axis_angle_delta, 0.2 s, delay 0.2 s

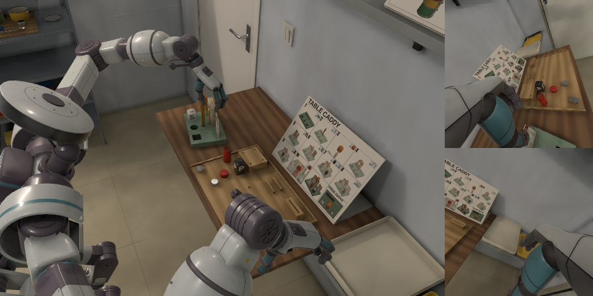R 675 -496 337, 0 0 -100, 100 0 0, 119, tips 21 -14 152, 30 130 154, 6 130 155. L 697 334 214, 2 -1 -100, -68 73 -2, 49, tips 21 -23 153, 34 -92 155, 9 -92 155. Camera 386 -908 1122, 21 71 -67, 96 -28 0

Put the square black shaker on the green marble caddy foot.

right position: 0.0 0.0 0.0; rotation: 0.98 -0.18 -0.02 0.1; thumb: 0.0 0.0 0.0; middle: 0.0 0.0 0.0
left position: 2.7 -9.6 -2.4; rotation: 0.00 0.02 -1.00 16.8; gripper: 4.9; thumb: 0.0 0.0 0.0; index: 0.0 0.0 0.0; middle: 0.0 0.0 0.0
